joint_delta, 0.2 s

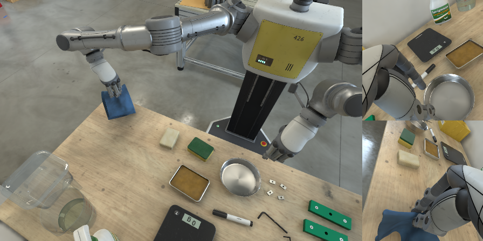R joints 99 33 122 69 -87 -108 -143, 522 -561 140, 0 0 -100, 41 91 0, 0, tips 17 42 135, 26 55 136, 7 56 135, -11 52 132. L joints 100 63 -85 117 -106 57 -104, 550 70 194, -3 -17 -99, -98 21 0, 17, tips 15 -28 134, 16 -74 136, 7 -47 80, -11 -43 71. Torso joints 736. Camera 948 -49 759, -54 -26 -80, -44 90 1

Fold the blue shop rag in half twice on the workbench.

R501494501505502502501500t505536482i494480490m499490495r500500500 Lt500500500i500500500m500500500r500500500
